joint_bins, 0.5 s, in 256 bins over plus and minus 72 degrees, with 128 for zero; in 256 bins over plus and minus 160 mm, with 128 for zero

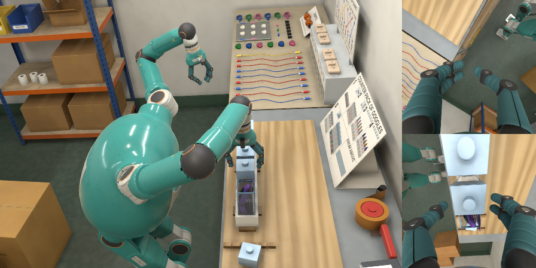R joints 150 60 -97 109 125 -83 74, 412 -75 221, 2 -1 -100, 100 1 2, 79, tips 0 -49 145, 12 48 147, -12 47 147. L joints 126 140 -58 130 -53 111 -122, 228 422 268, 18 0 -98, -85 -50 -16, 16, tips 0 17 145, 12 -16 146, -12 -16 147. Torso joints 409. Base. Camera 464 -1205 1220, -13 79 -60, 99 9 -11

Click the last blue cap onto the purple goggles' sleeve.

125 160 120 140 121 123 118 172 128 127 128 128 129 128 128 129 128 128 128 128 128 128 128 128 32 128 128 128 128 128 128 128 128 128 128 128 128 128
